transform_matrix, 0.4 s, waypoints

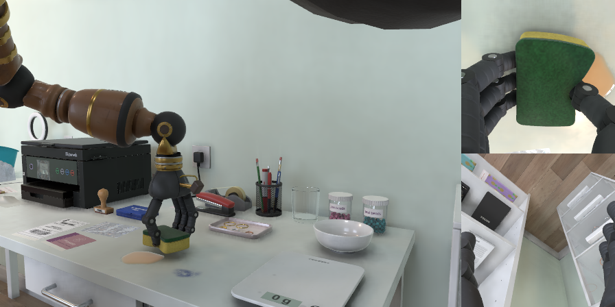R 699 -237 245, 0 0 -100, 0 100 0, 126, tips 0 -75 145, 23 74 147, 0 74 147, -23 74 147. L 350 481 40, 0 0 -100, -81 -58 0, 42, tips 0 36 146, 23 -24 148, 0 -23 147, -23 -23 147. Camera 320 -303 298, 21 97 -10, 98 -21 0
right matrix: -1.000 0.001 -0.001 0.699 0.001 1.000 0.000 -0.237 0.001 0.000 -1.000 0.245; gripper: 0.126; thumb: 0.000 -0.075 0.145; index: 0.023 0.074 0.147; middle: 0.000 0.074 0.147; ring: -0.023 0.074 0.147
left matrix: 0.582 -0.814 -0.002 0.350 -0.814 -0.582 -0.002 0.481 0.000 0.002 -1.000 0.040; gripper: 0.042; thumb: 0.000 0.036 0.146; index: 0.023 -0.024 0.148; middle: 0.000 -0.023 0.147; ring: -0.023 -0.023 0.147

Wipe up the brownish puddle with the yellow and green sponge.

right matrix: -1.000 0.000 0.000 0.699 0.000 1.000 0.000 -0.237 0.000 0.000 -1.000 0.245
left matrix: 0.582 -0.813 -0.003 0.349 -0.813 -0.582 -0.002 0.481 0.000 0.003 -1.000 0.033; gripper: 0.027; thumb: 0.000 0.029 0.145; index: 0.023 -0.020 0.147; middle: 0.000 -0.019 0.146; ring: -0.023 -0.020 0.147
